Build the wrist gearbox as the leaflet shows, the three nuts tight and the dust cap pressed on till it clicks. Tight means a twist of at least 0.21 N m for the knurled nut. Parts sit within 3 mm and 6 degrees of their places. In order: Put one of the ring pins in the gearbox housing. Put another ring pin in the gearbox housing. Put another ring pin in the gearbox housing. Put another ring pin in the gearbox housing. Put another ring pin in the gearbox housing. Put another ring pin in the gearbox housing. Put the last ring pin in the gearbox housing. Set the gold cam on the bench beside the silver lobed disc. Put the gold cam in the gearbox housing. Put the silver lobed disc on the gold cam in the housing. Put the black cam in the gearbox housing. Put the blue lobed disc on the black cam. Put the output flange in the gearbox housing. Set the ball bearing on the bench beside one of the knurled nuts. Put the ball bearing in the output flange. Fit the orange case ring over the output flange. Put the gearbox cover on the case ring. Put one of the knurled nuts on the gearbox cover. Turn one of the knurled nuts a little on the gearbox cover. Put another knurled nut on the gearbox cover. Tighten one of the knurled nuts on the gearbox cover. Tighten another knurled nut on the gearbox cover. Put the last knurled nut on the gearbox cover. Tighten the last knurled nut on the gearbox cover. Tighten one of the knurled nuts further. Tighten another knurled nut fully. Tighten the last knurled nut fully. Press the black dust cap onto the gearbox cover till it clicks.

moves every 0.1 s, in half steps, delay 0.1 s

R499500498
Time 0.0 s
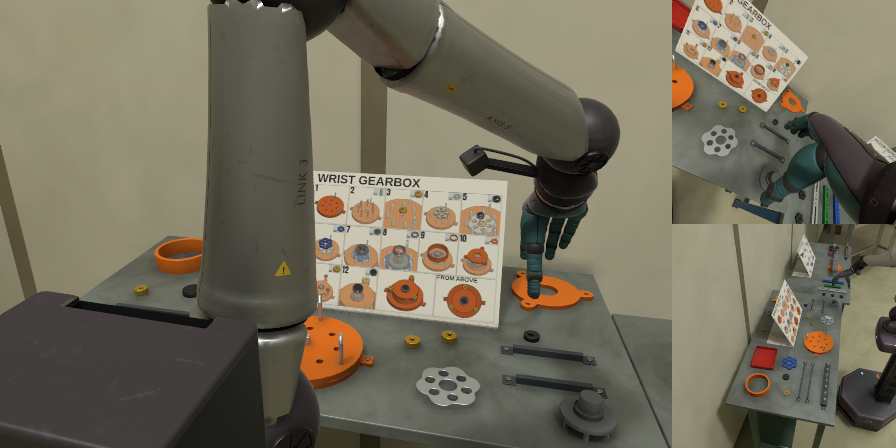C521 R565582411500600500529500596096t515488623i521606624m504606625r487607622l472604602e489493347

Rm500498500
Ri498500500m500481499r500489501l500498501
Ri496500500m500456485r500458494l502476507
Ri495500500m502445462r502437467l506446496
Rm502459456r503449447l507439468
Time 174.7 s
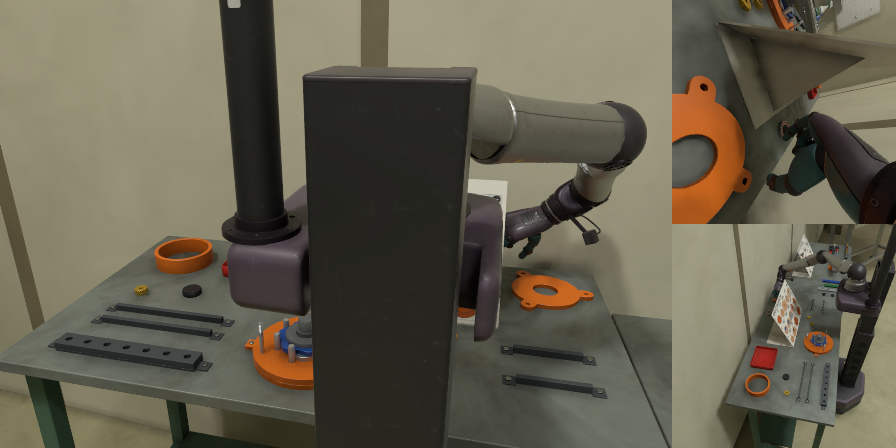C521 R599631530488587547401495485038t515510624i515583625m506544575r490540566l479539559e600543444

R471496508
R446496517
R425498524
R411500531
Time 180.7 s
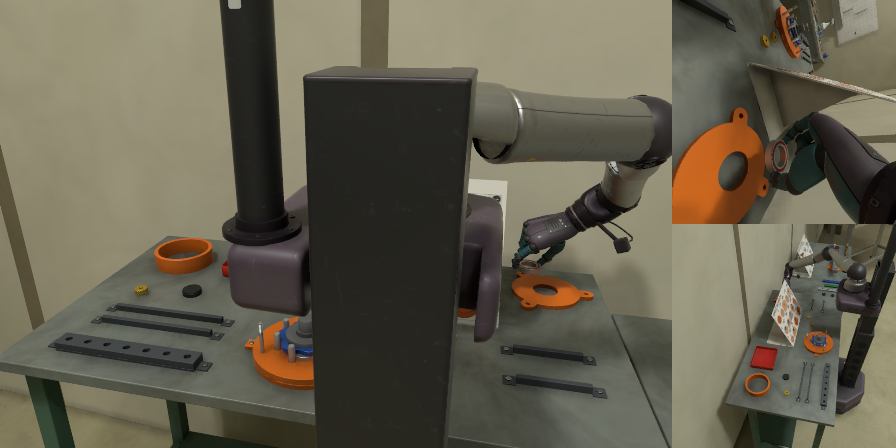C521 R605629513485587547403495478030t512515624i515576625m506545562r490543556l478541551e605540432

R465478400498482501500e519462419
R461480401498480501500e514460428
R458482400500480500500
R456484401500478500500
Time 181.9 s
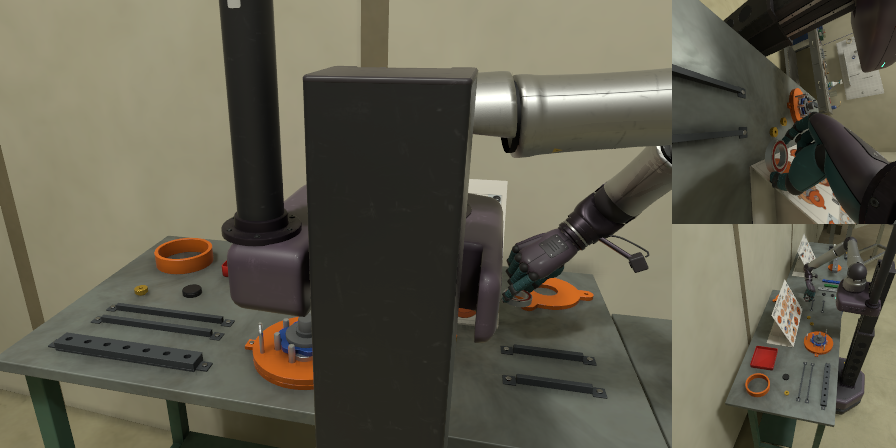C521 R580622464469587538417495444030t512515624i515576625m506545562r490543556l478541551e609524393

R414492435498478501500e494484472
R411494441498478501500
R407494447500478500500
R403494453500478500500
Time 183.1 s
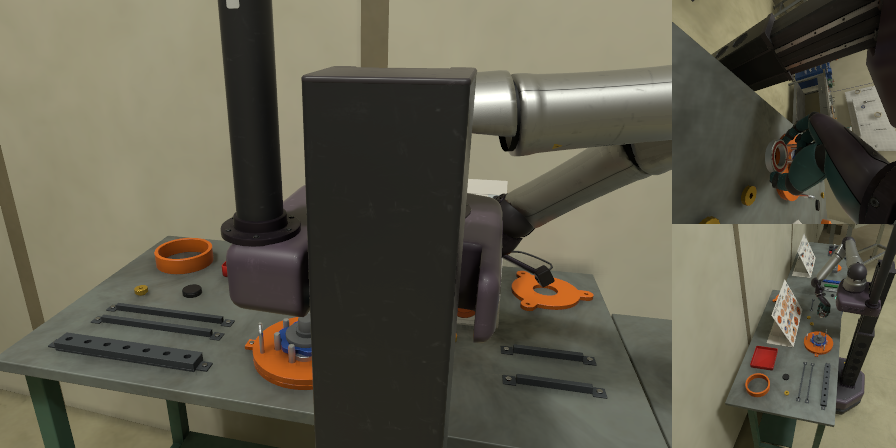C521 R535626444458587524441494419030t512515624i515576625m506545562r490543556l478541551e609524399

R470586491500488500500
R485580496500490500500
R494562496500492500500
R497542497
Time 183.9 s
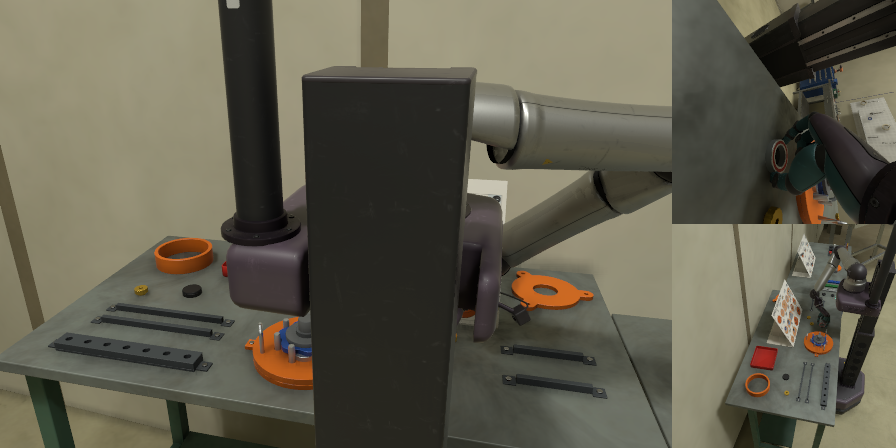C521 R530644443456587521448494415030t512515624i515576625m506545562r490543556l478541551e609539411

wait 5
R498502501t501507499i501493499
Rt499500500i500499500
Rt500498500i500502500
Rt501496500i500504500
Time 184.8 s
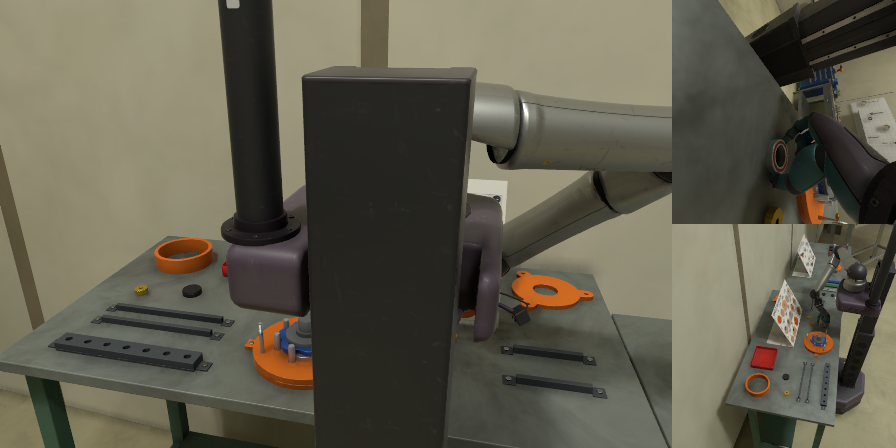C521 R530644443456587521448494415032t511514624i515577625m506545562r490543556l478541551e609539411

R499500498t502494500i500507500m500499503r500499502l500499502
Rt504494500m500499507r501497503l501497503
Rt505495500m500498507r500498506l501498505
Rt505497501i500501500m500499507r500499504
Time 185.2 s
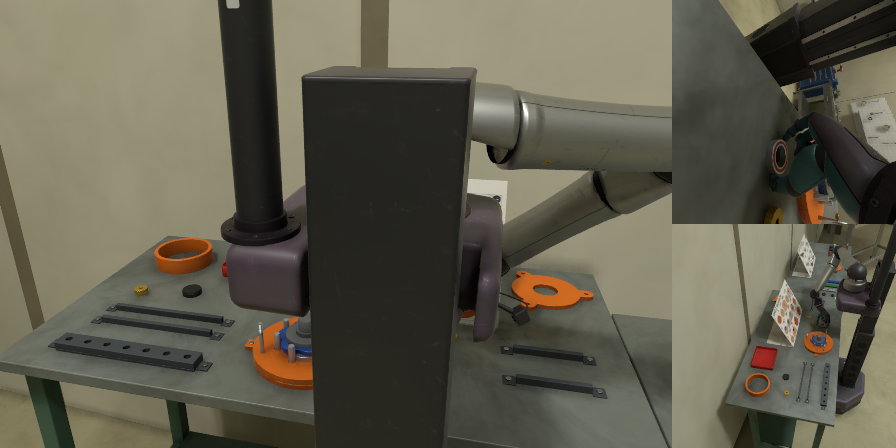C521 R530644443456587521448494415039t512509624i515584625m506544567r490540558l479539553e609539411

Rt506498501m500500505r500500503
Rr500500502l500500502
Rt506498500m500501502r500500502
Rt507499500r500500502l500500502
Rr500500502
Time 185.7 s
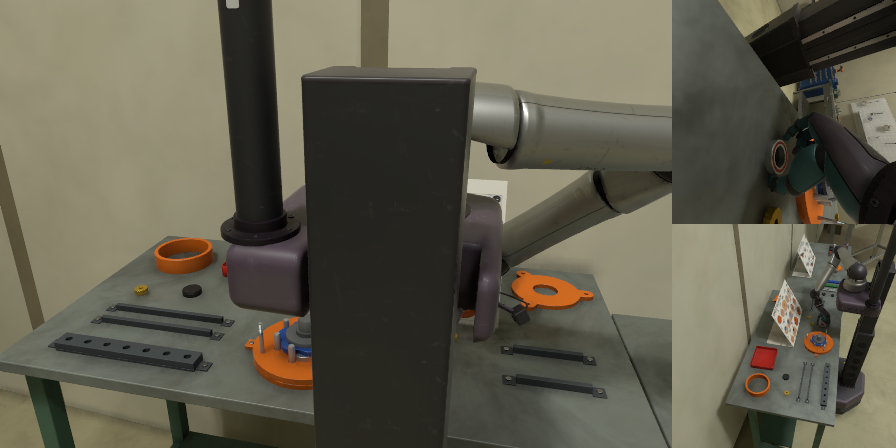C521 R530643443456587521448495415040t513508624i515584625m506544574r490540565l478539559e609539411

Rr500500502l500500502
R500500500t507499501
R500486500t508499501r500500501e501494493
R500468500e503480488
R499444498497502497500t505500500l501500500e503458492
R499432498495502493500t497502499e504442498
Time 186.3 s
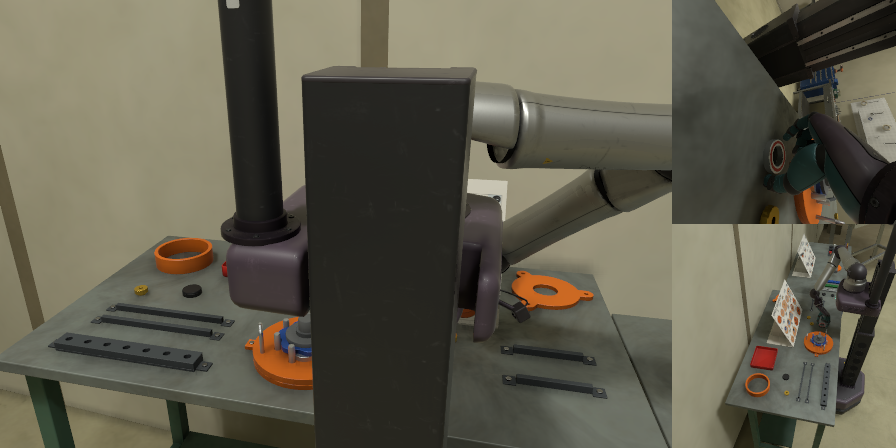C521 R530642443456587521448495415041t520507625i515584625m506544574r490540566l478539560e609538410

R497454497495502493500t495502499
R497488499497502493500t495502500
R497506499
hold
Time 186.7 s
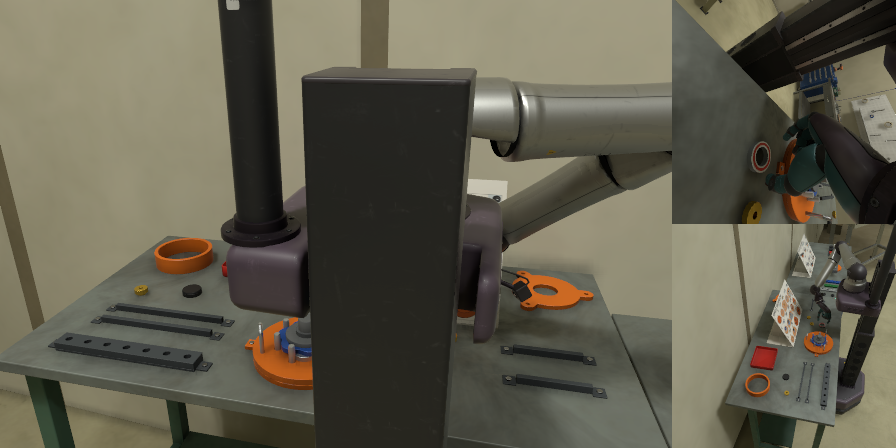C521 R530634443459589520447494415039t516509624i515584625m506544574r490540566l479539560e610531411

hold
hold
hold
Rt500497500i501503501m500500504
Rt499491501i503511501m499505523
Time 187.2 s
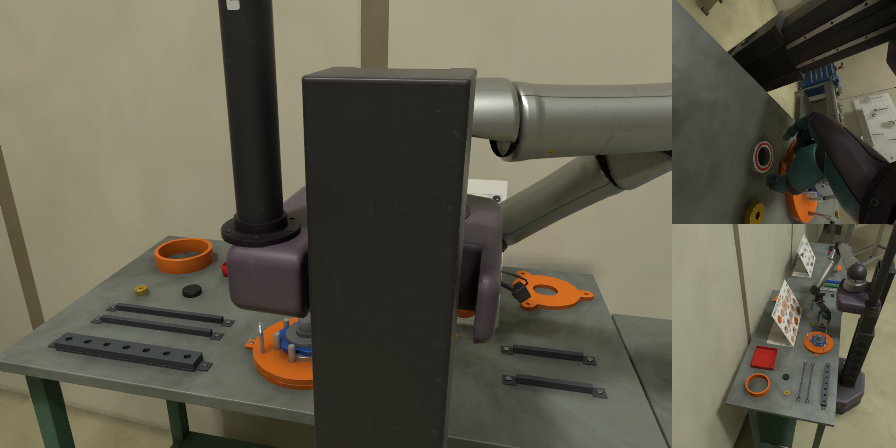C521 R530635443460590519447495416039t515510625i515585626m506544575r490540566l479539560e610531412

Rt500483500i506517500m498528544
Rt500482498i506517498m499551543
Rt500487497i506510498m500555526
Rm502537507
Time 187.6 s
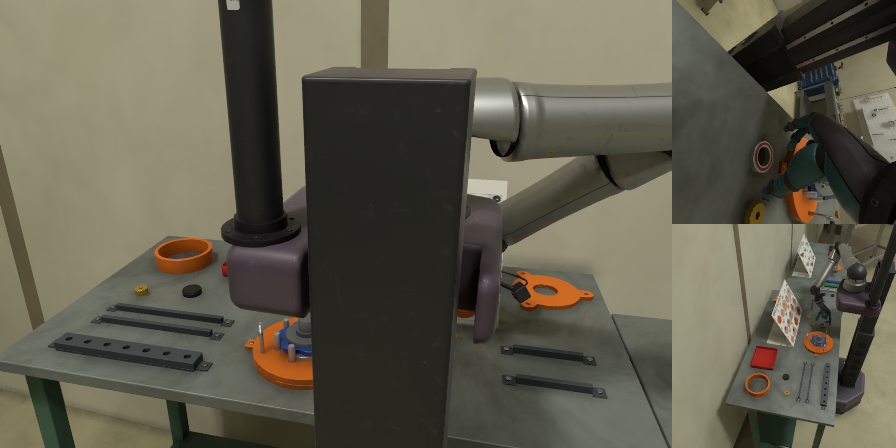C521 R530635443460590519447495416091t515490624i522604625m505590625r490540566l479539560e610531412

Rm502517500
Ri500501500
hold
hold
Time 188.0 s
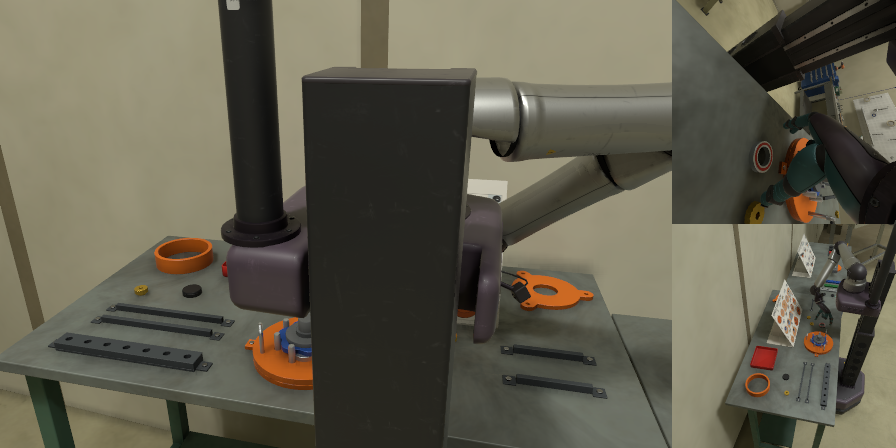C521 R530635443460590519447495416096t515488623i524606624m506606625r490540566l479539560e610531412

hold
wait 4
R493488499485510472500t500518502i500488501m500487500
R487480501469520446500
R485492505462524434500t500515501i500488500m500488500
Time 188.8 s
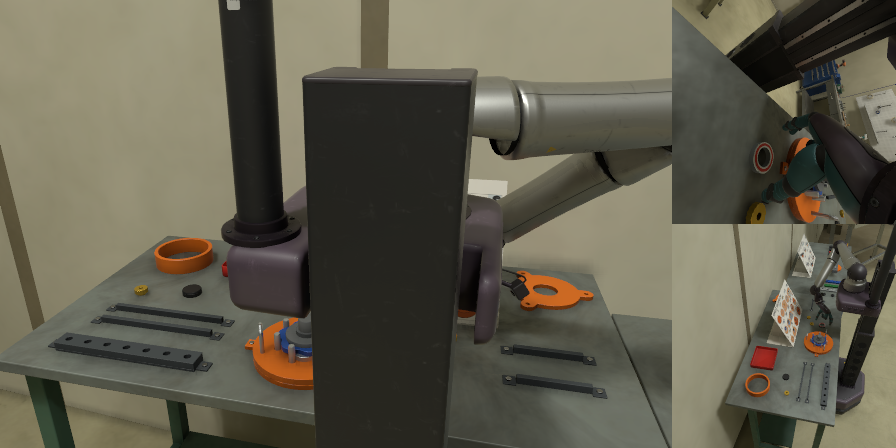C521 R530634442472595514442496418080t515501625i523595626m506596625r490540566l479539560e608526421

R485514506465522441500t500509499i500491499m500488500e446462666
R490520502479514461500t500505500i500496500m500495501e457490611
R496512500489508481500i500495500m500495500
Rt500503500i500499500m500499500
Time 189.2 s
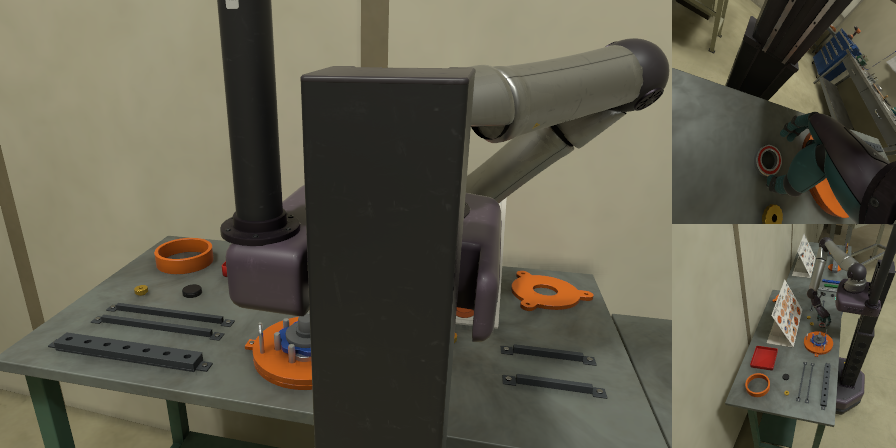C521 R529636443499600501434500425063t515509624i523587625m506588626r490540566l479539560e601521442

R501500497t500508500i500497500m500497500r500500499l500500499
Rt500501500i500499500m500499500r499500500l500501500
Rt501505500i500496500m500495500r500500499l500500499
Rt500496500i500499500m500498500r500500501l500500501
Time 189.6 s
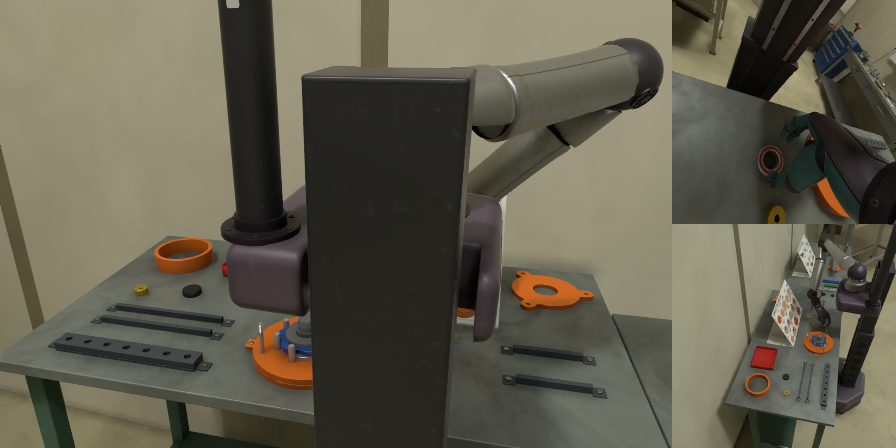C521 R529636443500600500434500425057t515513624i523585625m506585625r490540565l479539559e601521443

Rm500499500
hold
R500500496
hold
hold
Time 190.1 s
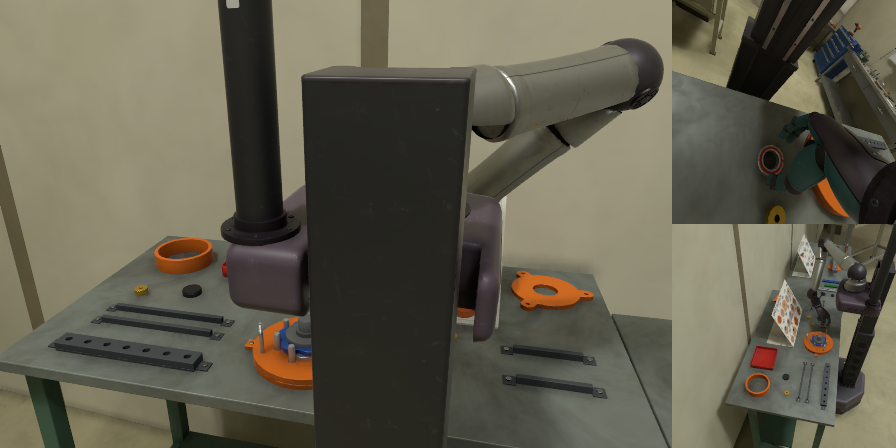C521 R529636443500600500434500425058t515510624i523584625m506583625r490540566l479539560e601521443

hold
R500512500
R502526504499500498500
R502536504
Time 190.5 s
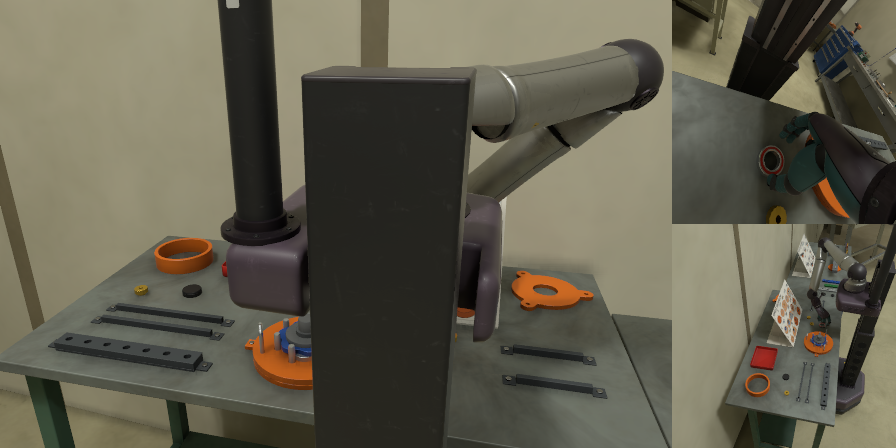C521 R529638443500600500434500425058t515510624i523584625m506583625r490540566l479539560e601523443

R498536501
R499530498
R499522498
hold
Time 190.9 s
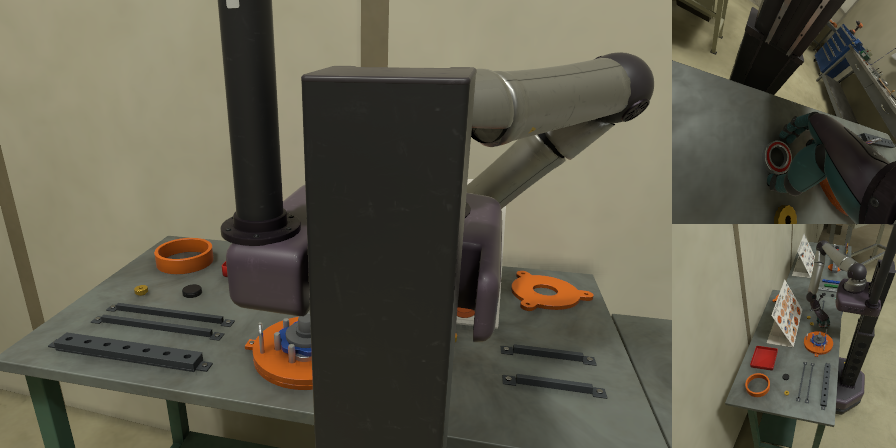C521 R529643443501600500434500425058t515510624i523584625m506583625r490540566l479539560e600527445

hold
hold
Rt500505500i500495500m500495500
hold
Ri500495500
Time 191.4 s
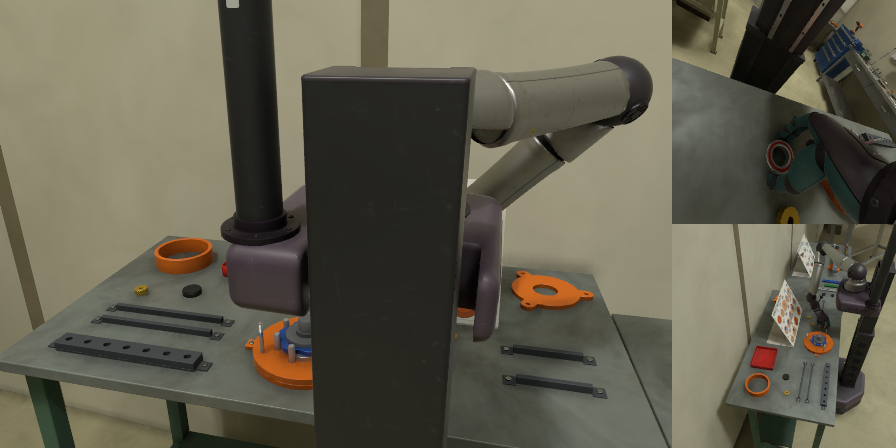C521 R529644443500600499434500425057t515510624i523583625m506583625r490540566l479539560e600527445

Rt500505500i500495500m500495500
R499502498i500495500
Rt500504500i500495500m500495500
Rt500499500i500495500m500501500
Rt500504500i500498500m500499500l500500499
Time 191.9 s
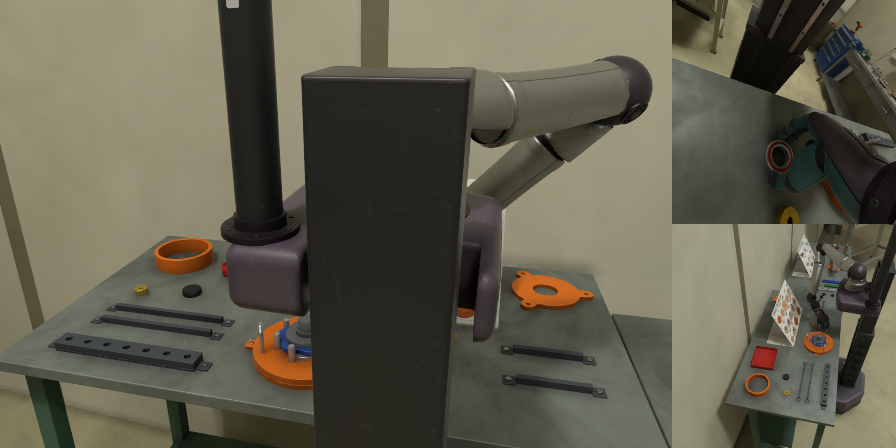C521 R529644443500600499434500425048t515513625i523576626m506577625r490540566l479539560e600527446

Rt501512498i500495499m500496499r500500498l500500498
Rt501520497i499492499m500491498r500500497l501500497
Rt502521496i499490498m500491498r500500497
Rt501521496i499488498m500489497r500500497l501501497
Rr500500497
Rr500500497l501500498
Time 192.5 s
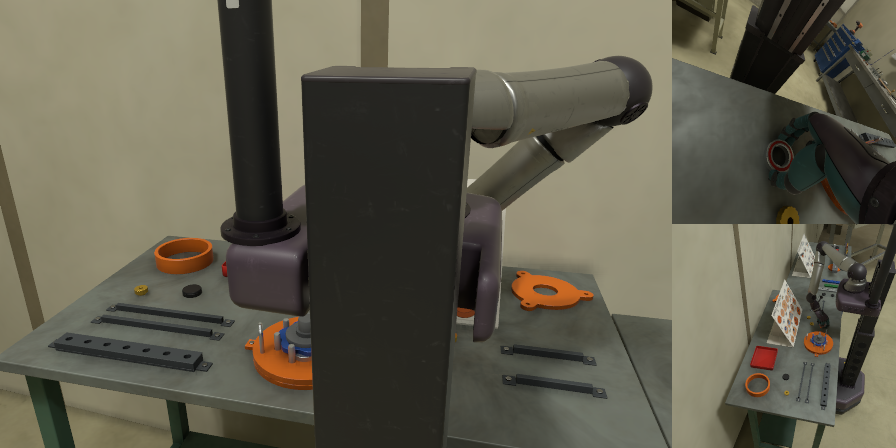C521 R529644443500600499434500425045t515516624i524576625m507576625r490540562l479540556e600527446

Rr500500497l500500498
hold
Rr500501497l500500498
R500492500
R500470500l500501498
R492440501500498500500
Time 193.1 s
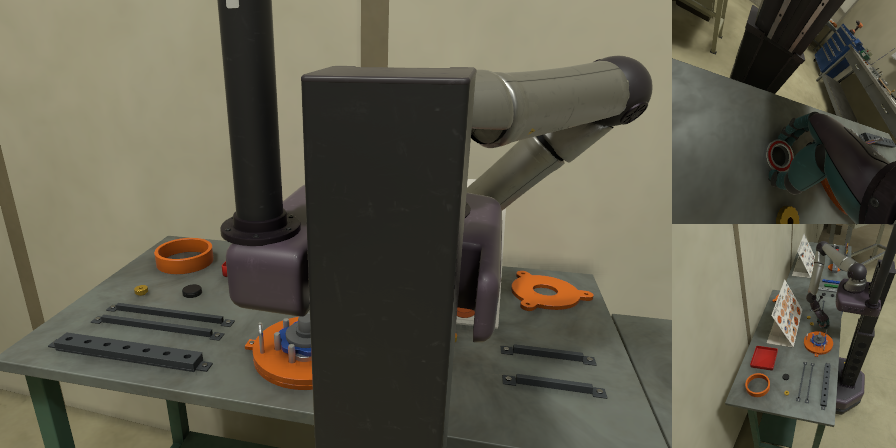C521 R529643443501600500434500425044t515516624i524576625m507576625r490541558l479540553e600526445

R482406504500496500500t502521496r499501499e501432487
R462392508500494500500
R441392515500492500500
R416410524500492500500r500501499l500501499
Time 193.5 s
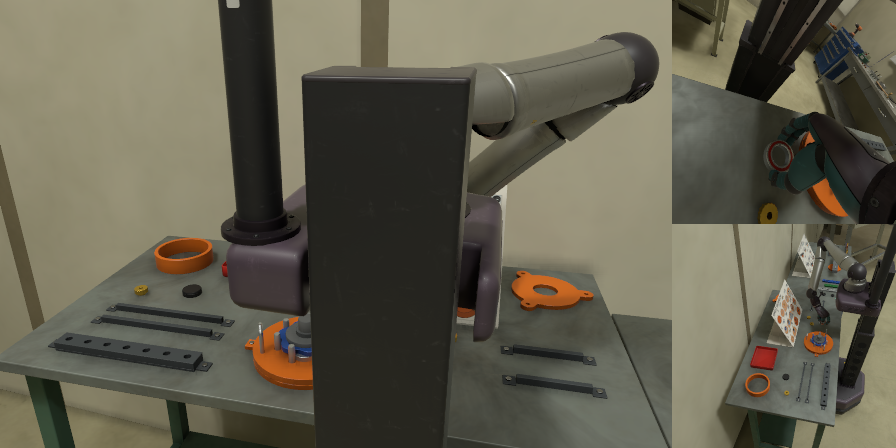C521 R527631444500600500435500424044t515516624i524576625m507576625r490541557l478541552e600518444

R396434531501492502500
R379460534501492502500
R372480537501492502500e419526608
R370494538500492500500
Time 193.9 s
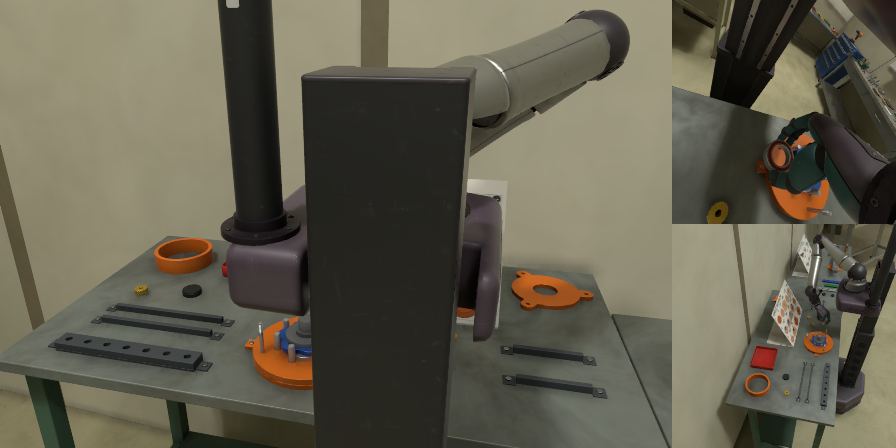C521 R509618450500600500439500421044t515516624i524576625m507576625r490542556l478542551e588513461

R370504538501492502500
R387512530
R416524522501496502500
R450524511
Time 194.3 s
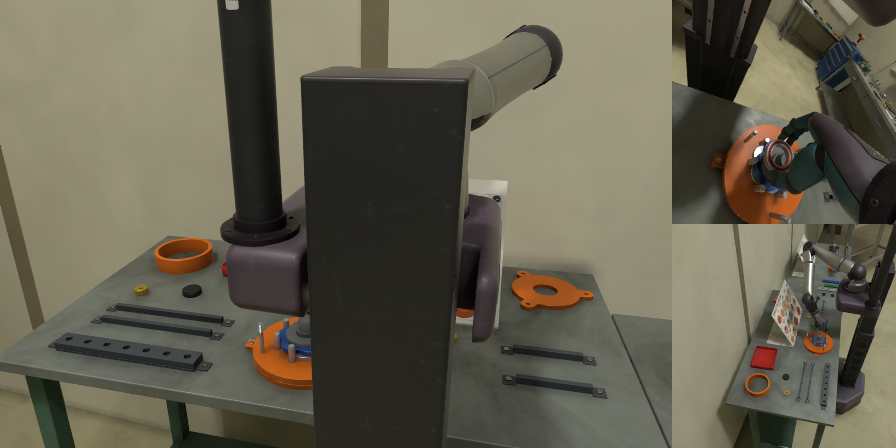C521 R490619456500600500442500418044t515516624i524576625m507576625r490542556l478542551e576518473

R478518505
hold
hold
hold
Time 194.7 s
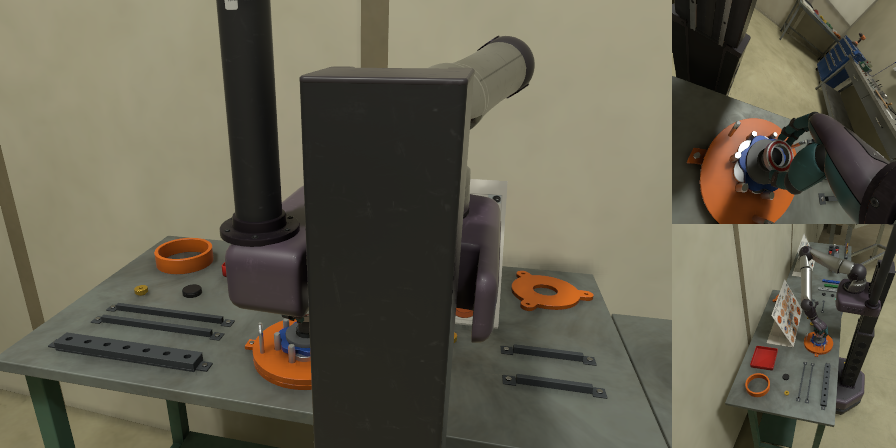C521 R484622458500600500443500418044t515516624i524576625m507576625r490542556l478542551e569521478

R501498497
hold
hold
R503496497
Rt503521496r500501500
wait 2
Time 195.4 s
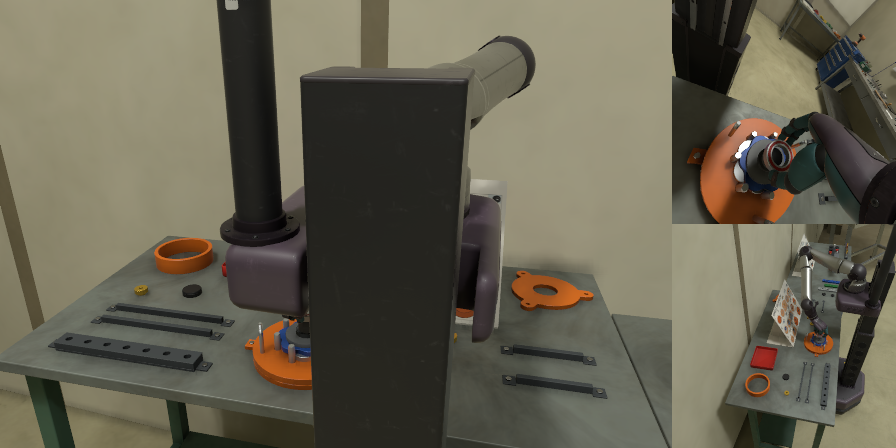C521 R484622457500600500443500418044t515516624i524576625m507576625r490543556l478542551e570521478

hold
R501502497
R500506496
R500510496
R500512496
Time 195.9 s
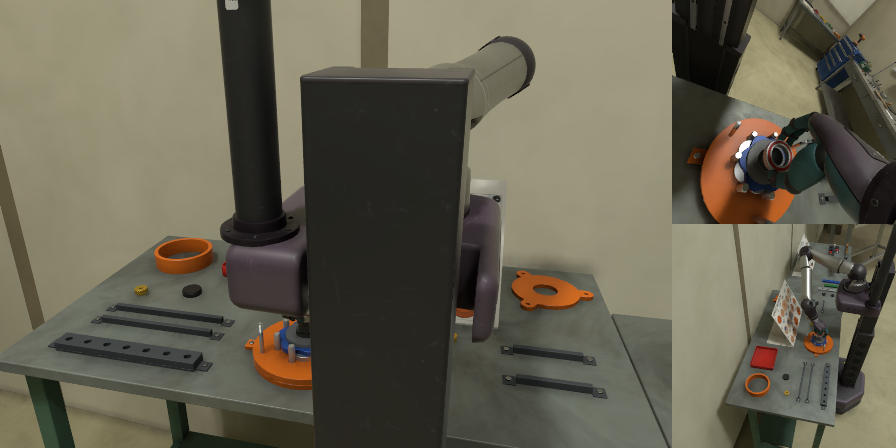C521 R484623457500600500443500418044t516516624i524576625m507575625r490543556l478542551e569522478

R501512497
R501512497
R501512497
R501512497
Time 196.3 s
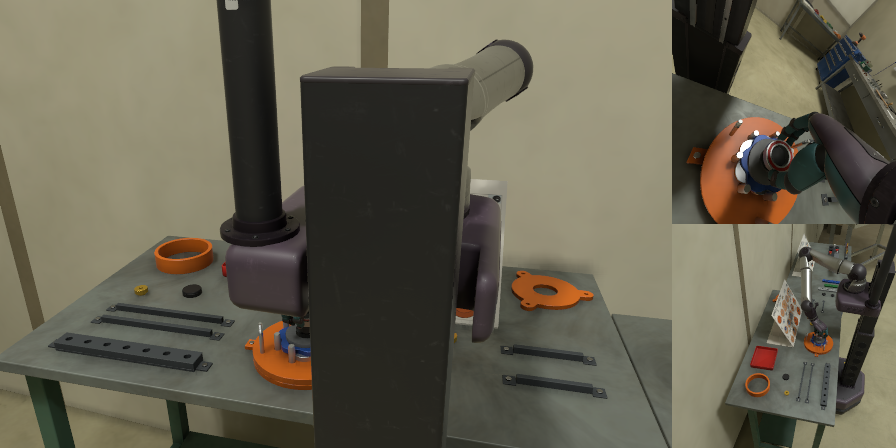C521 R484625457500600500443500418044t516516624i524576625m507575625r490543556l478542551e569523479

R502512499
R502512499
R502512499
R501510497
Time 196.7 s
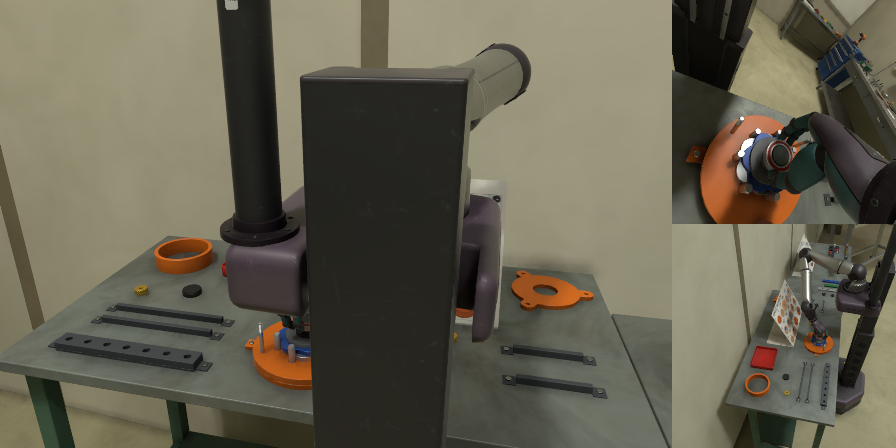C521 R484627457500600500443500418044t516516624i524576625m507575625r490543556l478542551e569524479

R502510499
R502510499
hold
hold
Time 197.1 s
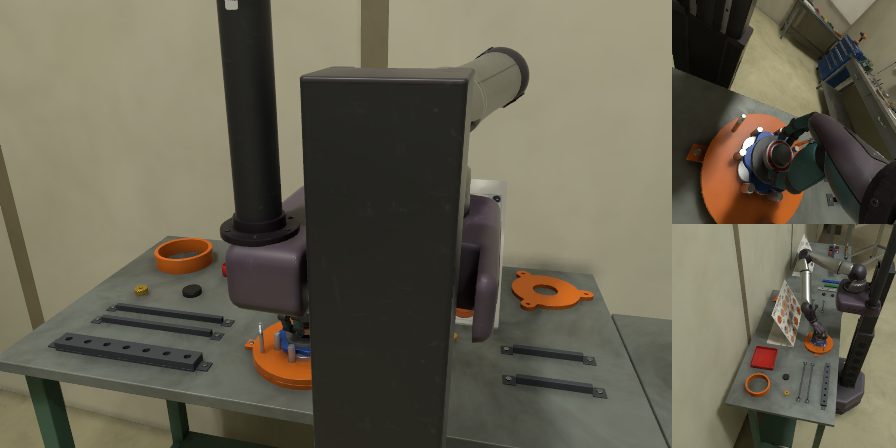C521 R484629457500600500443500418044t516516624i524576625m507575625r490543556l478542551e568526480

Rt501521496
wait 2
R501502497t500510499i499494499m500495499
Rt501500500i500499500m500499500
Rt500498500i500502500m500502500
Rt500496500i500504500m500504500
Rt500494500i500507500m500507500r500499502l500499501
Rt500496500i500506500m500506500r500500504l501497503
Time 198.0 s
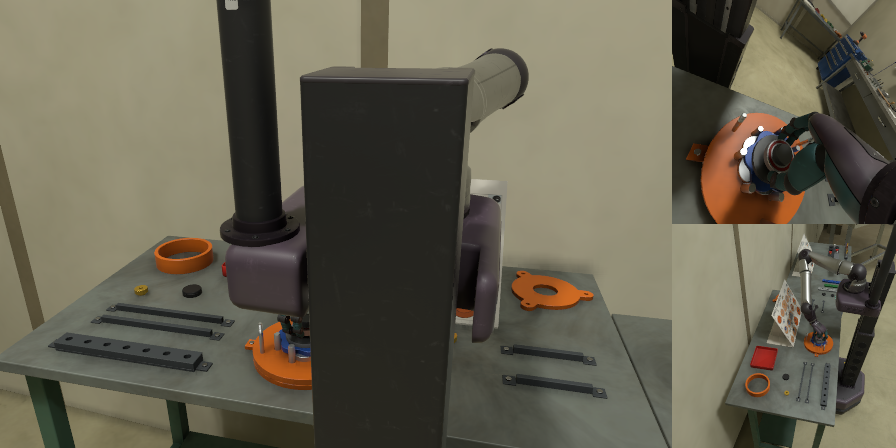C521 R484630457500600500443500418050t516513624i524578625m507578625r490543556l478542551e568526480

R501498497m500503500r500499503l500499504
Rt499500500i500501500r500498506l500499503
R501486497l501500506e505498496
R501466497r500500503e512480493
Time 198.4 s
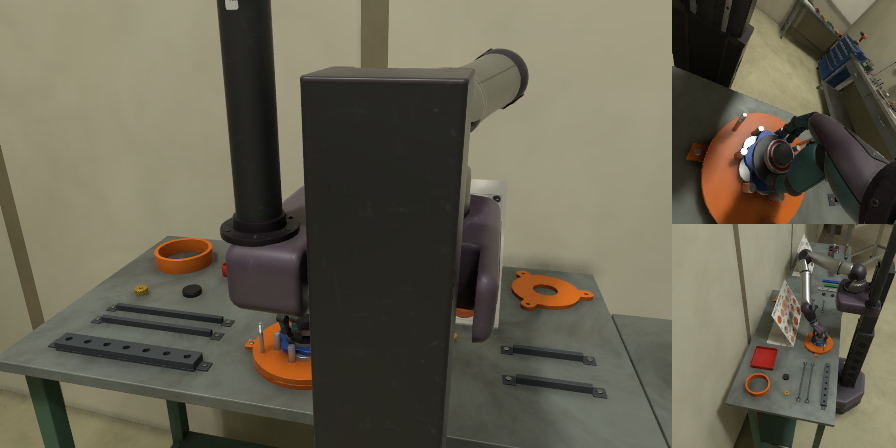C521 R484630457500600500443500418059t516510624i524584625m507583625r490541560l478540554e568526480

R494444511504498498500t500513500i500488500m500488500r500500503e500466496
R480432535507494495500t500512500l500500501
R464438562512490493500t500511500i499488500m500488500
R449454584515488489500t500509500m500495500
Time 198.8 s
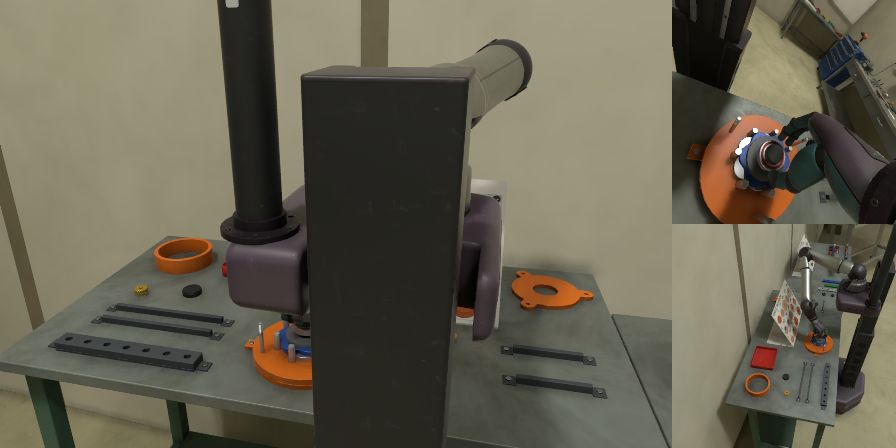C521 R483622459501600502444502417041t515518625i524575626m507574625r490540565l479539559e568521479

R442472596519486487500t500503500i500494500m500495500
R440486601521484488500t500503500
R440494601519484489500m500499500
R441498600520486491500t501509498i499496499m499496499r500500499l500500499
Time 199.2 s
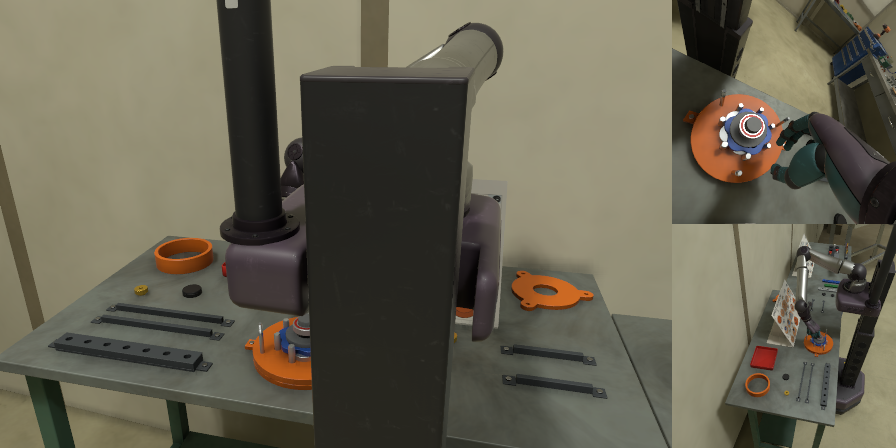C521 R475617475507599511451513414027t515525625i524567626m507567625r490540566l479539559e556515485

R447498589516488493500t500503500i500498500m500499500r500500501l501500500e427508523
R458498573513492494500t499500500i500501500
R471498548t499497501r500500501l500500501
R487498525
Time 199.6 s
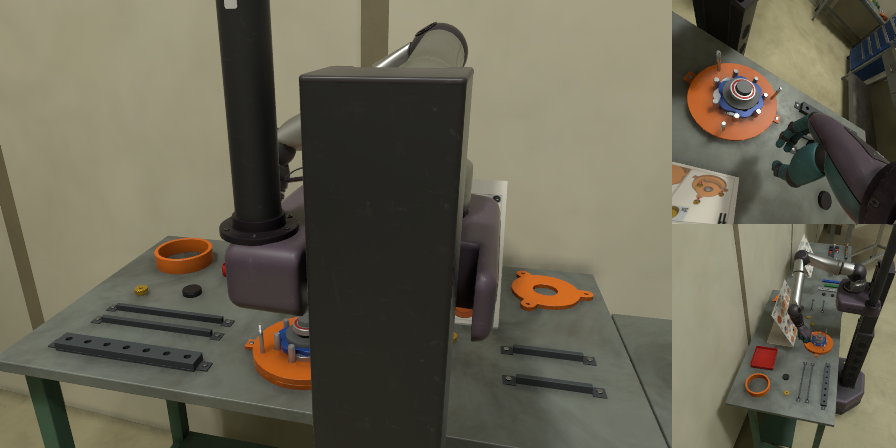C521 R465616492510597521459524412022t515528624i524565625m507566625r490540566l479539559e542516489

hold
R500498500503498501500
hold
hold
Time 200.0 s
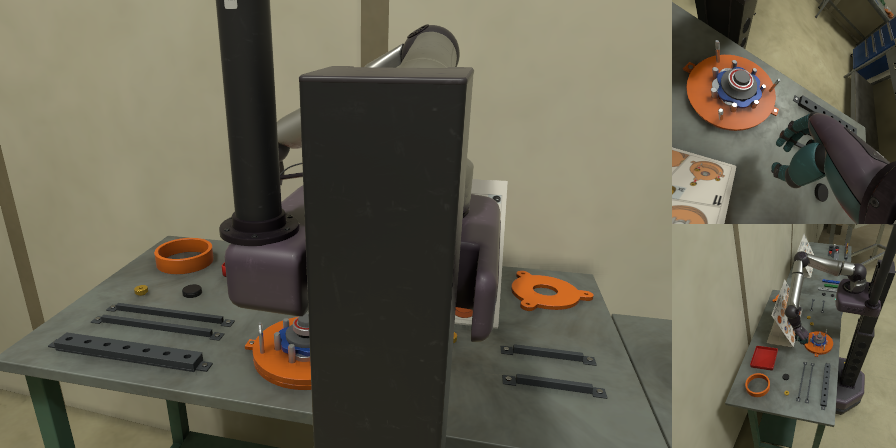C521 R464616495510597522459525412024t515527625i524566625m507566625r490540566l479539560e541516490

B500501500
B499507500
B499518500
B499531500
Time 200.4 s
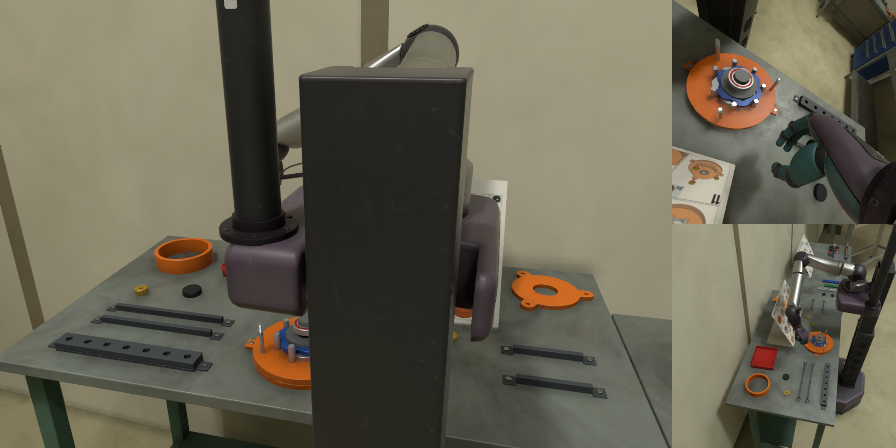C521 R462616495510597523460525412024t515527625i524566625m507566625r490540566l479539560e538516490

R496502500 B498543500
B497551499
B497556499
B497557500
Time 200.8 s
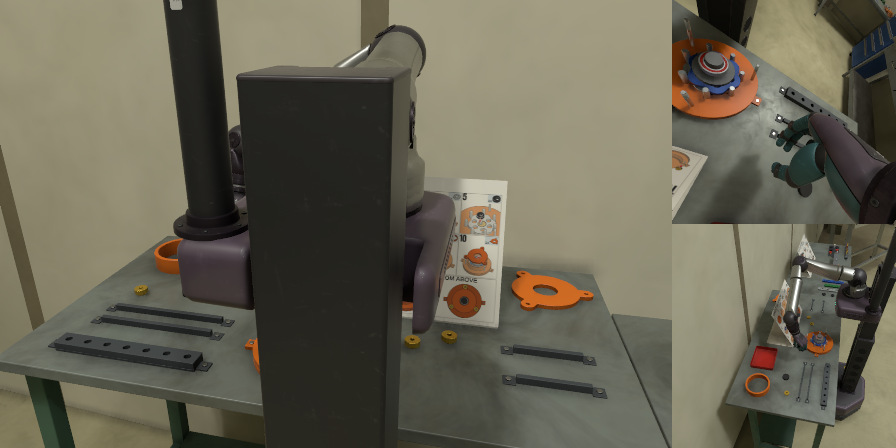C521 R447616499510597523460525412024t515527625i524566625m507566625r490540566l479539560e524516494

B498554500
B498548500
B498540500
B499529500
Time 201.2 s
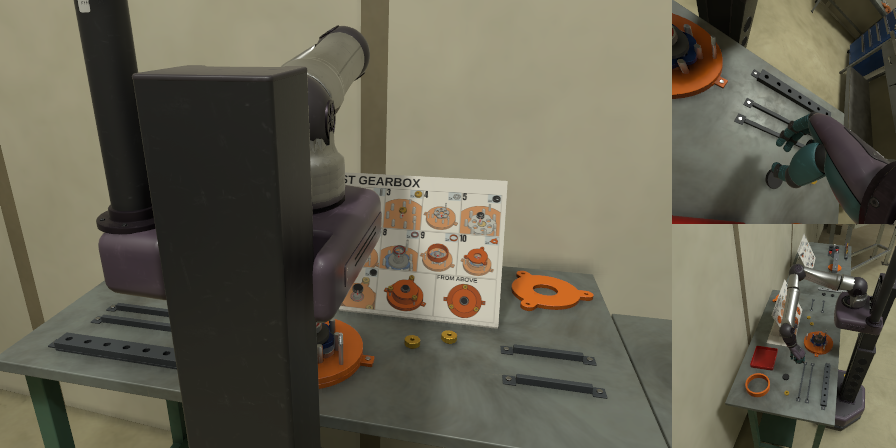C521 R421617506510597523460525412024t515527625i524566625m507566625r490540566l479539560e497516501

B499516499
hold
hold
hold
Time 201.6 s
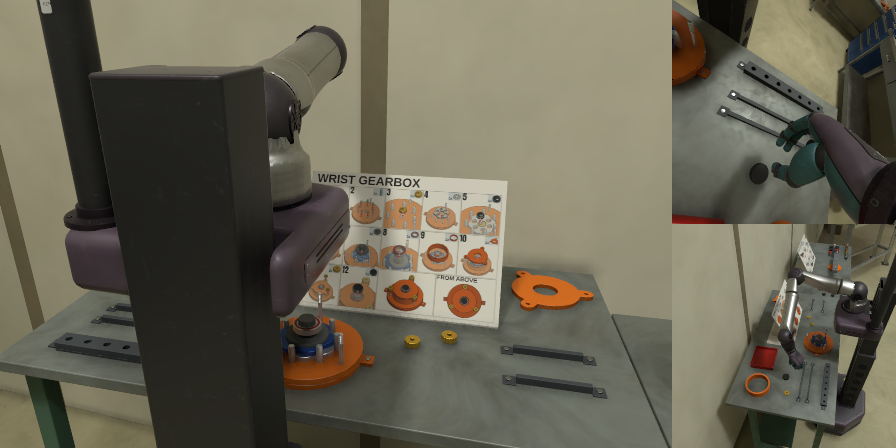C521 R416616507510597523460525412024t515527625i524566625m507566625r490540566l479539560e494516502

hold
hold
hold
hold
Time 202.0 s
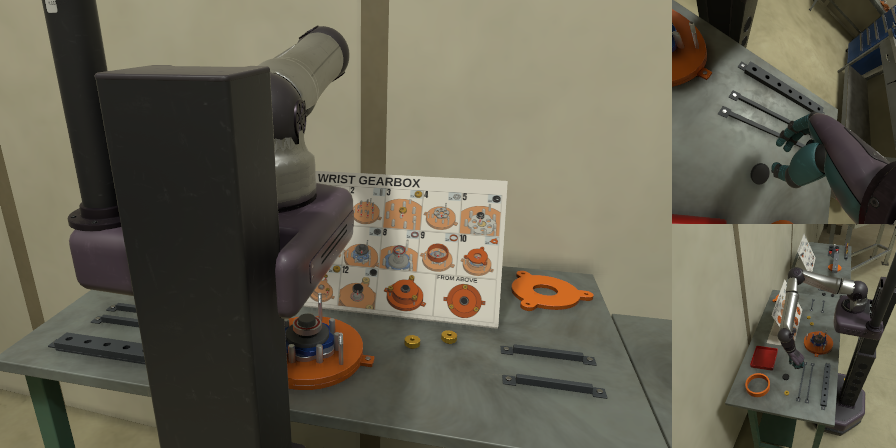C521 R416617507510597523460525412024t515527625i524566625m507566625r490540566l479539560e493516502

hold
hold
R487502521504498498500
R475508546507494497500
R455514577513490494500
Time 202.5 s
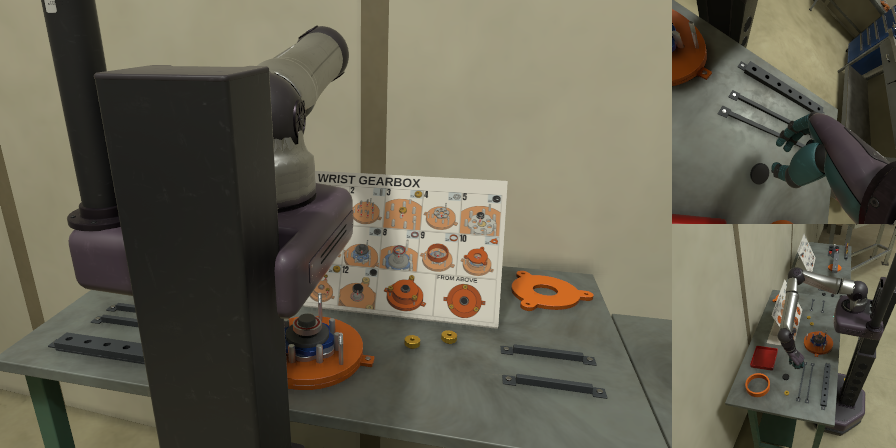C521 R415617509510597524460526412024t515527625i524566625m507566625r490540566l479539560e491517502

R445518597516488493500
R437520609521484493500
R434524613525484491500
R436532612525482491500e393548501
